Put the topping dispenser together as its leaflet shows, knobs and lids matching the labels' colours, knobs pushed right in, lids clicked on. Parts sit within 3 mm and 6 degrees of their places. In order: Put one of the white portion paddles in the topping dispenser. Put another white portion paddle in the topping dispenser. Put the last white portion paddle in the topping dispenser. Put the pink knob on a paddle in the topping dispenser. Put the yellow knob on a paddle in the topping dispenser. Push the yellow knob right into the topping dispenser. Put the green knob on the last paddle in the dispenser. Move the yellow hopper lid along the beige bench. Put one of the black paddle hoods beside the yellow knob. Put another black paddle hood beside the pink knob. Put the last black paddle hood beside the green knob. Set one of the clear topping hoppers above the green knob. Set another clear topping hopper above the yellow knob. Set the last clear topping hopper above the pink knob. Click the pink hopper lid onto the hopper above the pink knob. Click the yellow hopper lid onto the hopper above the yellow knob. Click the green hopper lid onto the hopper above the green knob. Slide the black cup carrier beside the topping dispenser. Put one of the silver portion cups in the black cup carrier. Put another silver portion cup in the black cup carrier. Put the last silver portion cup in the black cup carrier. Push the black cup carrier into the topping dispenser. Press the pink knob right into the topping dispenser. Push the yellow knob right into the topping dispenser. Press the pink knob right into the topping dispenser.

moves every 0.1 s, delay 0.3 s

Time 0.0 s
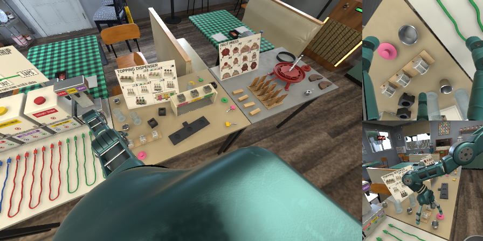C558 R408692324500600500435500576148t500416653i573542653m427542653e441609295 E459559

hold
E490502
E466508
E433515
E401522
E380526
E376527
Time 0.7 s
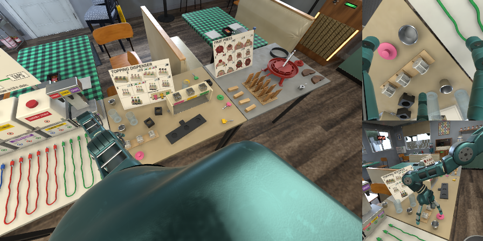C559 R399691313500600500426500568148t500416653i573542653m427542653e434608288 E453560

E389525
E417519
hold
hold
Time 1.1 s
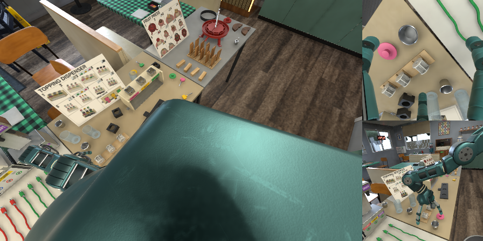C565 R375690264500600500404500529148t500416653i573542653m427542653e418607256 E427566

hold
hold
hold
hold
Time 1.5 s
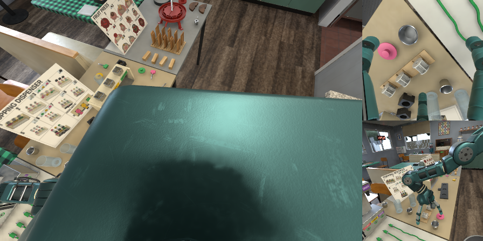C568 R373690236500600500400500507148t500416653i573542653m427542653e416607239 E414569

hold
R498500501500501501500
R496500503501503502500t500501500i499500500m501500500
R492499507502506505500t500504501i494497502m506497502
R488497510503508507500t500502500i498499500m501499500
R485496512503510509500t500504501i494497502m506497502
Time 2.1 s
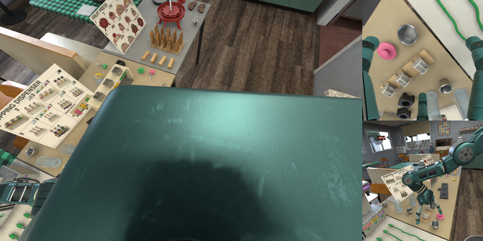C568 R372690237499600501400499509148t500416653i573542653m427542653e416607239 E414569

R483496513503512511500t500500499i501500499m499500499
R484496514503512511500t500503501i496498501m504497501
R485494514503512511500t500500499i501501498m499501498
R487492514503513511500t500503501i497498501m503498501
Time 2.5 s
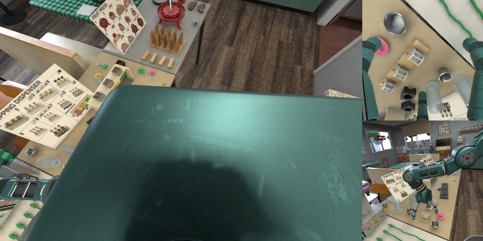C568 R366688241488599505403487521143t500419653i568540654m431540654e419611240 E414569

R487491514502514511500t500508501i491495502m509495502
R488491514502513510500t500501500i499499500m501499500
R490491515502513510500t500504501i494497501m506497501
R492490514501513510500t500498499i503502499m497502499
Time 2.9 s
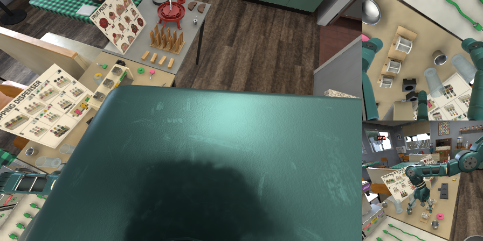C568 R359685247474596513412471538139t500421653i567539653m433539653e424616243 E414569

R495489513500513509500t500499499i503502498m497502498
R495488514500514510500t500501499i500500499m500500499
R496488514500514510500t500500499i501501498m498501498
R498489514500513509500m499500499
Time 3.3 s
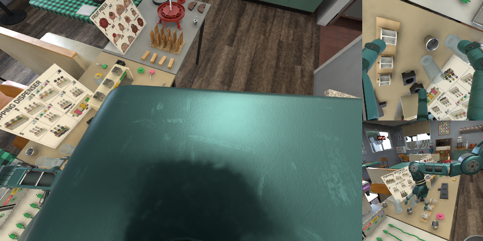C568 R355680254463590522428457555132t500424653i564537654m436537654e429622245 E414569

R499488515499513508500t500501499i501500499m500500499
R501488514498514508500t500501500
R502487513498514508500t500502500i499499500m502499500
R504488512498514508500t500504501i494497501m505497501
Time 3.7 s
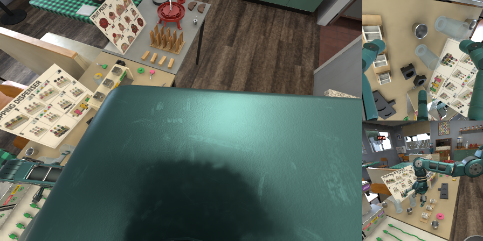C568 R353676260457586529445450567133t500425652i564537652m435538653e433625246 E414569

R505488512498514508500t500502500i498499500m502499500
R507488511497514508500t500504501i495497501m505497501
R508487511496513507500t500500499i500500499m500500499
R509488511496513507500t500501500i496498500m503498500
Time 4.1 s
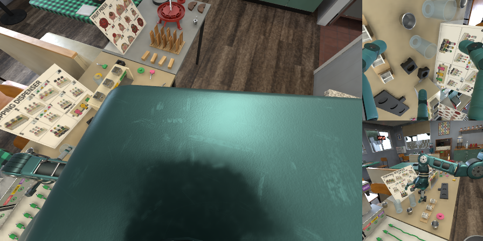C568 R355670266454581536467447578127t500428653i562536653m438536653e438628248 E414569

R509489510496514506500t500507501i489494501m510494501
R510490509495514506500t500501500i499499500m501499500
R511491508495514506500t500501500
R511492507494514505500t500499499
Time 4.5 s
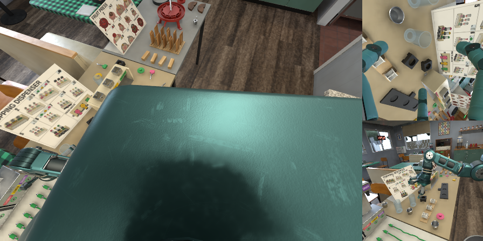C568 R359664271454579541492450586118t500431653i557533653m442533653e445632249 E414569

R512492507493514505500t500501500i501501500m499501500
R513492507493513505500t500503500i496498500m504498500
R514493506493513504500i498499500m502499500
R514494505492514504500t500505500i496497500m504497500
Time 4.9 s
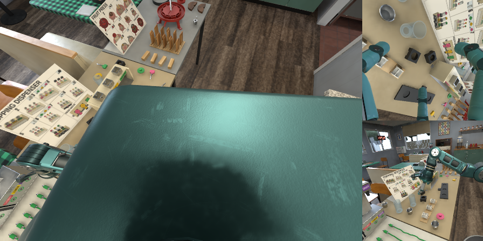C568 R363660274456579543512457590118t500432653i558533653m442533653e448634250 E414569

R515496503492514503500t500502500i499500500m501500500
R515497503492513503500t500503500i495497500m504497500
R514497503491513503500t500508500i488493500m512493500
R514498502490513502500t500500499i499500500m501500500
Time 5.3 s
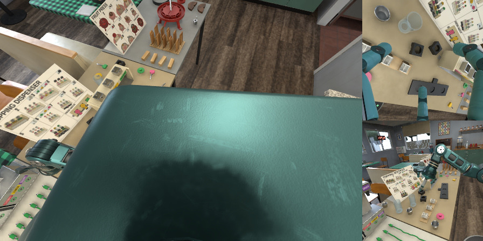C568 R369658277460581542533469589110t500436653i555532653m445532653e453637250 E414569

R514499501490513502500t500506500i493496500m507496500
R514499501490513502500t500498500i505503500m495503500
R513499500489513501500t500501500i502501499m498501499
R513501499489513501500i504502500m497502500
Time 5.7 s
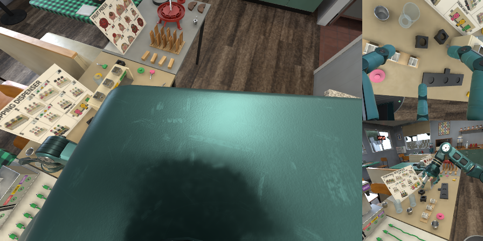C568 R376657278465586537553485584099t500440652i549528653m451528653e459639250 E414569

R512502498489512501500t500501500i500500499m500500499
R512501497489512500500t500505500i494497500m506497500
R512500497488512500500t500503500i498499500m502499500
R511500496488512500500t500505500i495497500m505497500
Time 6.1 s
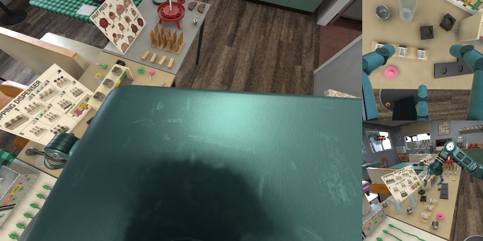C568 R381657277469590530566498575101t500441652i551529652m449529652e462640251 E414569

R510500497488511500500t500509500i490494500m510494500
R508500497489510500500t500499500i499499500m501499500
R507500497491509500500t500499500i502501500m498501500
R505500497494506499500t500496500
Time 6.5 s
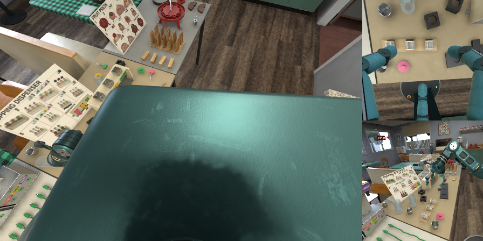C568 R387657275474595519579510561092t500445652i547527652m453527652e465641251 E414569

R503500498496504499500
R501500499
hold
hold
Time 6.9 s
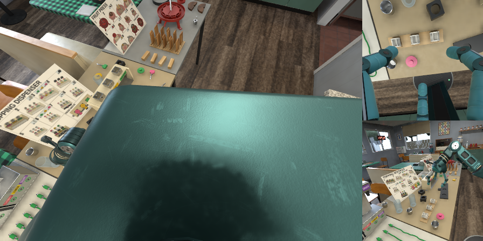C568 R389657274476597510585516550091t500446653i546527652m454527652e467641251 E414569

R500498500
R500491500e500491500
R500484500e501483500
R500482500e501481500
R500488500e501487500
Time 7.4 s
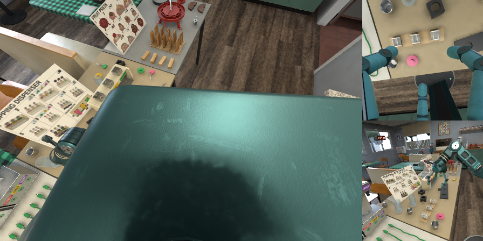C568 R390657274476597509586516549091t500446653i547527652m453527652e467641251 E414569

R500495500
hold
hold
hold
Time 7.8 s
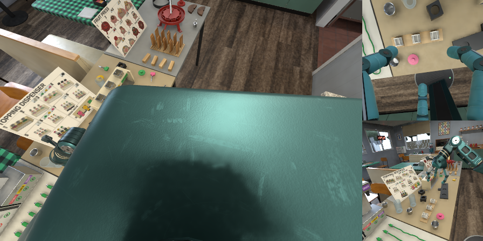C568 R389657274476597509586516549091t500446653i547527652m453527652e467641251 E414569

hold
B500500499
B500500495
B500500487
B500500478
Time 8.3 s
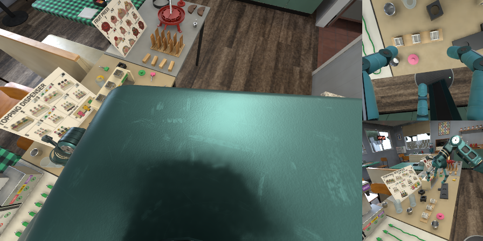C568 R390657274476597509586516549091t500446653i547527652m453527652e467641251 E414569

B500500470
B500500463
B500500456
R500500501 B500500449
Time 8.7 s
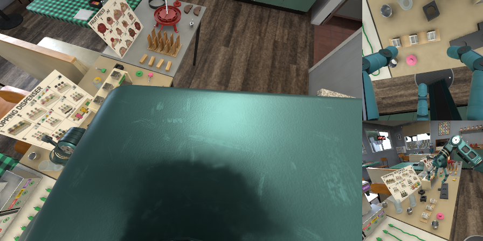C568 R390657274476597510586516549091t500446653i547527652m453527652e467641251 E414569

B500500443
B500500437
B500500432
R501500501 B500500428
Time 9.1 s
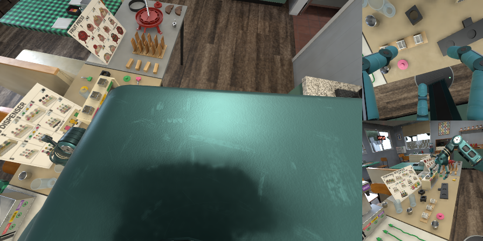C568 R389657274476597509586516549091t500446653i547527652m453527652e467641251 E414569

B500500424
B500500420
B500500418
B500500417
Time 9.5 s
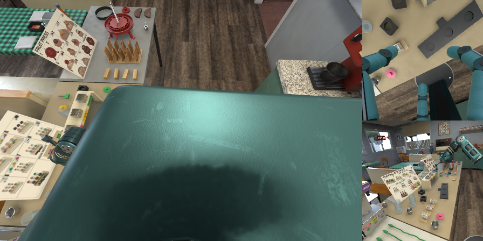C568 R390657274476597509586516549091t500446653i547527652m453527652e467641252 E414569

B500500416
B500500416
B500500416
B500500418
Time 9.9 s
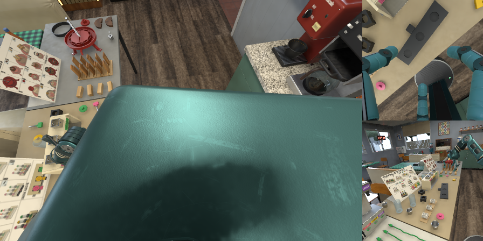C568 R390657274476597509586516549091t500446653i547527652m453527652e467641252 E414569

B500500421
B500500425
B500500429
B500500434
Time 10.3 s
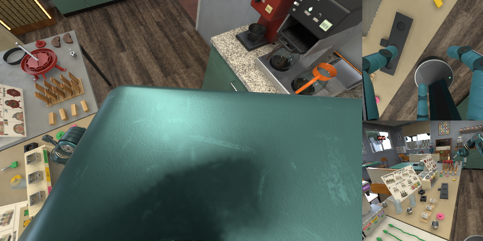C568 R390657274476597509586516549091t500446653i547527652m453527652e467641251 E414569

B500500439
B500500445
R500500499 B500500451
B500500458
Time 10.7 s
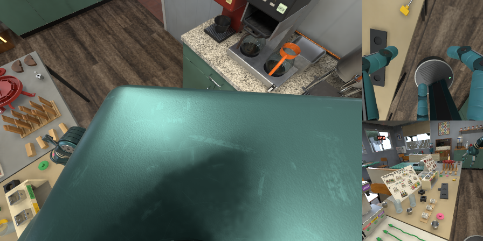C568 R390657274476597509586516549091t500446653i547527652m453527652e467641251 E414569

B500500465
B500500473
R500500499 B500500481
B500500490
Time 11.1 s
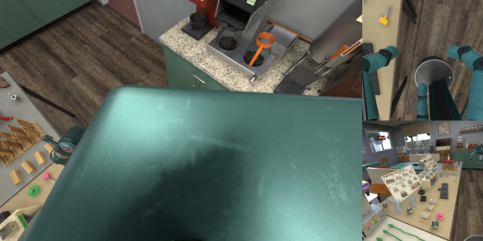C568 R390657274476597509586516549091t500446653i547527652m453527652e467641251 E414569

R499499499 B501500498
B503500508
B507500519
B511500530
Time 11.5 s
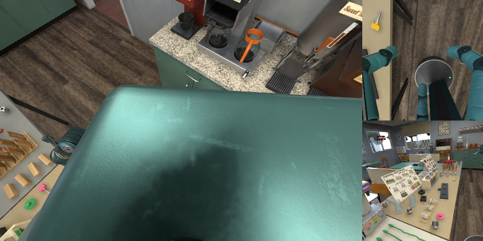C568 R390657274476597509586516549091t500446653i547527652m453527652e467641251 E414569

R498501499 B516501540
B519501550
B523501558
B525502565
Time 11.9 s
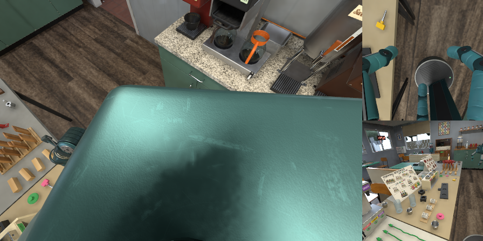C568 R389657274476597509586517549091t500446653i547527652m453527652e466641251 E414569

R500500498 B528502571
B529502574
B531502577
B531502580
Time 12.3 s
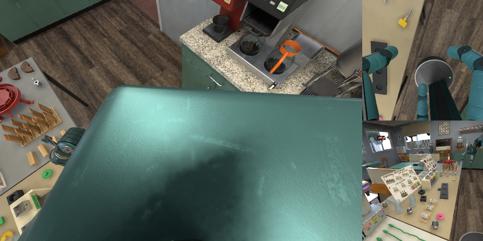C568 R389657273476597509586516549091t500446653i547527652m453527652e466641250 E414569

B531502580
B531502579
R500500499 B530502576
B528502571
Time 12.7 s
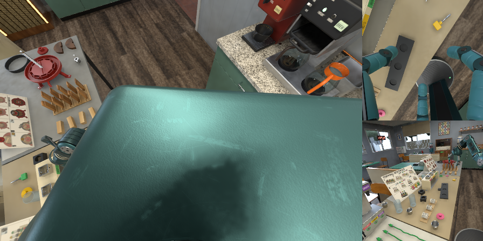C568 R389657273476597509586516549091t500446653i547527652m453527652e467641250 E414569

B525502565
R501499500 B523502558
B520501549
B516501539
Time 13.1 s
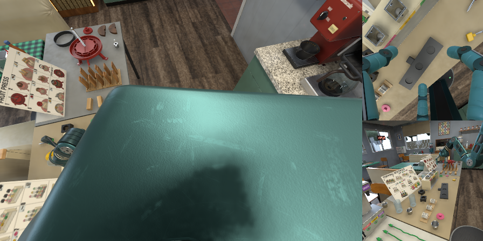C568 R389658273476597509586516549091t500446653i547527652m453527652e467641250 E414569

R501500501 B512501530
B508501520
R502499501 B503501509
R502499501
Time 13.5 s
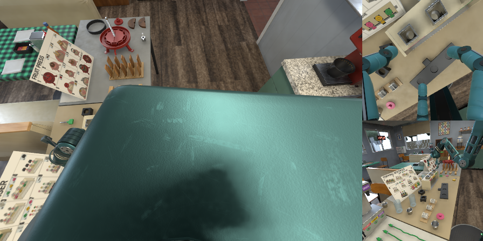C568 R390657273476597510586516549091t500446653i547527652m453527652e467641251 E414569

R502499501
hold
hold
hold
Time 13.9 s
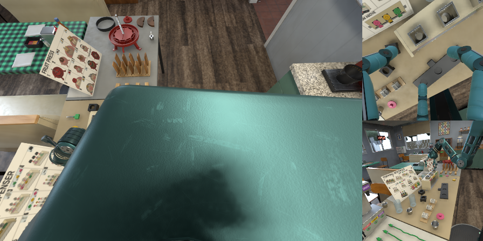C568 R390657274476597510586516549091t500446653i547527652m453527652e467641251 E414569

B500500500 E505499
E523494
E553488
E587480
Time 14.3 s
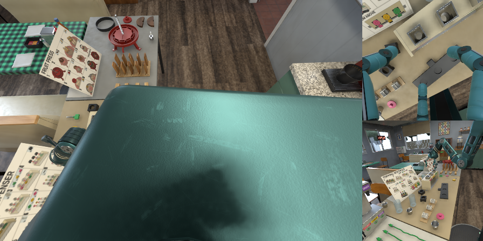C568 R389657274476597509586516549091t500446653i547527652m453527652e467641251 E414569

E617474
E636469
E642468
E635469
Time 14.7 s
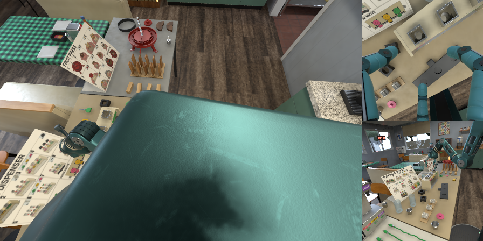C566 R397658292478597514593516533091t500446653i547527652m453527652e469642256 E424566

E615474
E584481
E548489
hold
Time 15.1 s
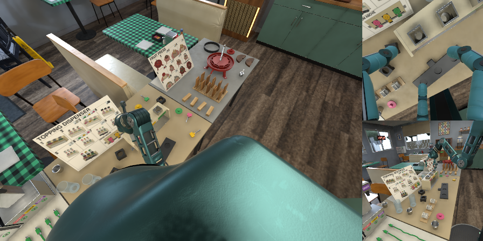C558 R445660337489597523596516476091t500446653i547527652m453527652e484643267 E458559

hold
hold
hold
hold
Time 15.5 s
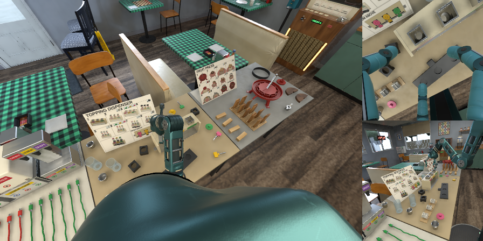C554 R476661348496597525585516450091t500446653i547527652m453527652e494644269 E474555

hold
R498501496
R495503492499499499500i499500500m501500500
R490506485498498498500t500504500i495497500m505497500
R486510479498497498500t500502500i498499500m502499500
R482513472497496498500t500505500i494497500m506497500
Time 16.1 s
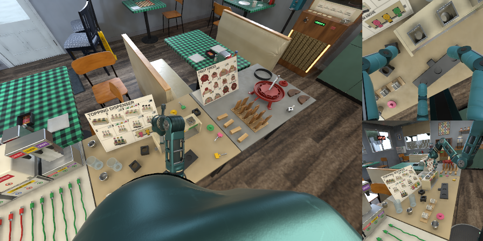C554 R476661347497597525584516449091t500446653i547527652m453527652e494645269 E475555

R479516467497496497500t500511499i487493499m513493499
R477517465497496497500t500502500i498499500m502499500
R476516464496496497500t500506499i493496499m507496499
R476516465496496497500t500497500i505503500m495503500
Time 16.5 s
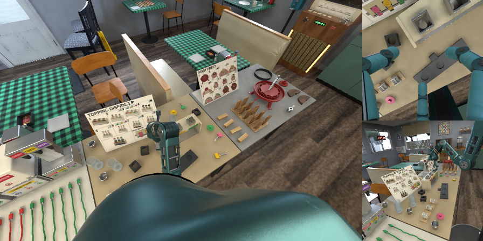C554 R471665339499598522587512452085t500448653i544525652m456525652e493646262 E475555

R476517467496496497500t500501500i502501500m498501500
R476520470496497497500t500499501
R476522472497499497500i500500501m500500501
R476524476498501497500t500503500i495497500m505497500
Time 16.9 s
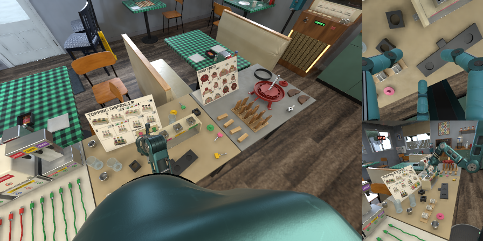C554 R461672323502598517590505457070t500455652i537521652m463521652e493647250 E475555

R476527478498501497500t500502500i498499500m502499500
R476528478497502496500t500505499i495497499m505497499
R477527478498502496500t500508499i492496499m508496499
R480526482499502497500t500501500i501500500m499500500
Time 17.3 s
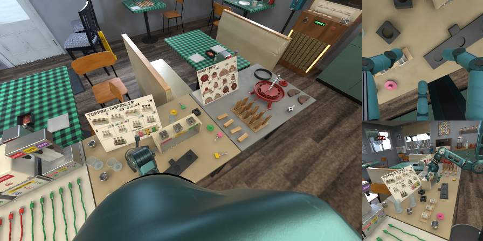C554 R450681311508599513591499459074t500454653i539522652m461522653e495648244 E475555

R486526486499502498500
R492527491499502499500
R497528495499502500500
R500525498500502501500
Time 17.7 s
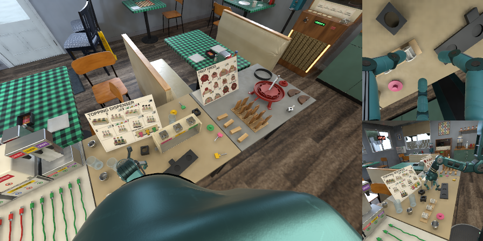C554 R441693302514598510589492456060t500461652i532519652m467519652e496648244 E475555

R500520501
R500514501500501501500
R500508501
hold
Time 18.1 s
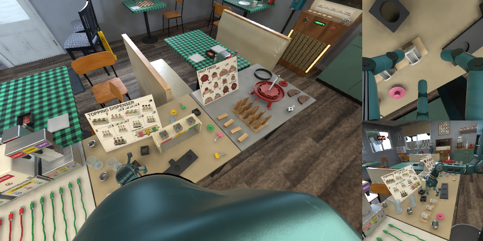C554 R439705299516598509588490453069t500457652i537521652m463521652e496648244 E475555

hold
R500500500
hold
Rt500501500m501500500
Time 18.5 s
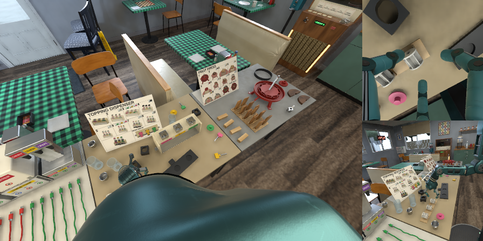C554 R439709300515599508588491453069t500457652i537521652m463521652e496648244 E475555

R499503499
R499506498i499499500m501499500
R499510499t500504499i495497499m505497499
R500513499t500502500i499499500m501499500
R499514500t500503500i496498500m504498500
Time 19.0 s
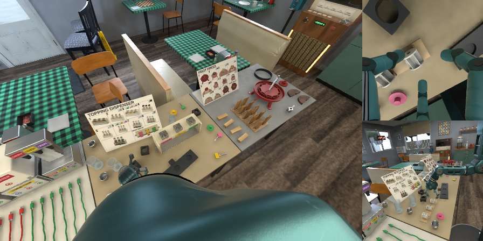C554 R439710299515599508588491453068t500458652i537521652m463521652e496648244 E475555

R499513500t500507499i492495499m508495499
R499509500t500500501i500500501m500500501
R499506500
Rt500496501
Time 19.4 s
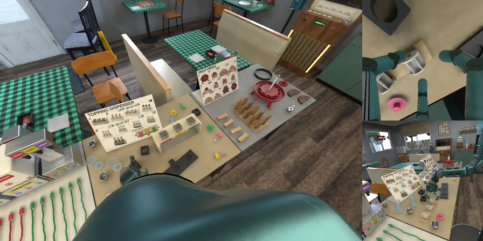C554 R438716299515599508588491453059t500462652i532519652m468519652e496648245 E475555

hold
hold
hold
Rt500504500i497498500m503498500
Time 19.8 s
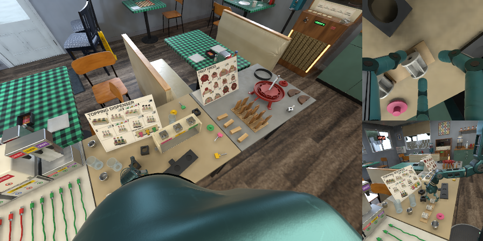C554 R438718299515599509588491453062t500461653i534520653m466519653e495648245 E475555

Rt500509500i492496500m508495500
Rt500513500i489494500m511494500
Rt500503499i497498499m503498499
Rt500507498i492495497m508495497
Rt500501500i497498500m501499500
Rt500505499i495497499m505497499
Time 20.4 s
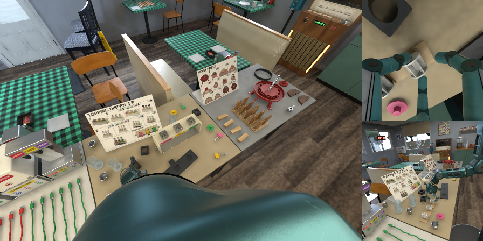C554 R438717299515599509588491453044t500470653i527515653m474515653e496648245 E475555

Rt500508498i493496498m509495497
Rt500512496i488493495m515491494
Rt500511496m514492494
Rt500511496m515492494
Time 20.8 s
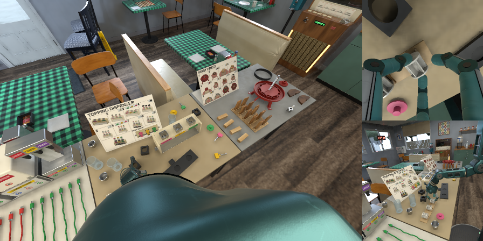C554 R438717299515599508588491453037t500472652i521512651m476514652e496648245 E475555

hold
hold
R501498500
R501496500i501501501m513493495
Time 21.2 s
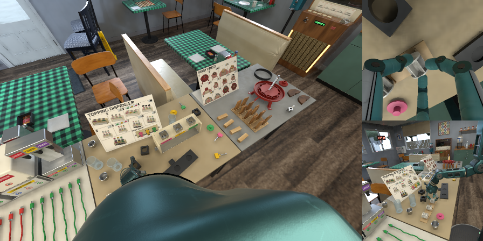C554 R438717299515599508588491453028t500473652i511507647m476514652e496648245 E475555

R501491500
R501485501t500510497
R503478503500500499500m512493495
R505472505t500509497i501501500
